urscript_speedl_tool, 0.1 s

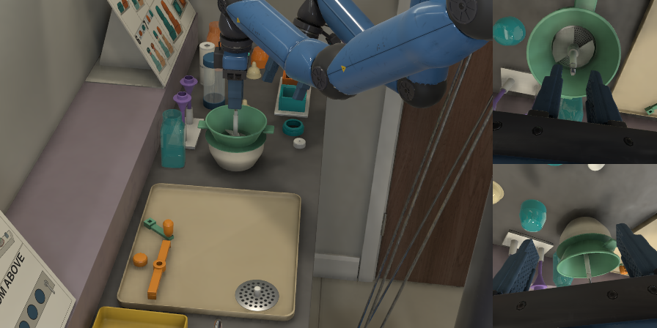R 108 889 1576, -33 90 -28, 64 -1 -77, 94. L 0 867 1475, 0 100 0, -7 0 -100, 31. Base. Camera 1034, 2 58 82, 100 -3 0

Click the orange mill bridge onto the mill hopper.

speedl(in_tool([0.000, 0.000, 0.000, 0.00, 0.00, 0.00]), a=5) # right
rq_move(0) # right
speedl(in_tool([-0.027, 0.089, -0.001, 0.00, 0.00, 0.35]), a=5) # left
rq_move(171) # left
set_base([0.000, 0.000, 0.00])
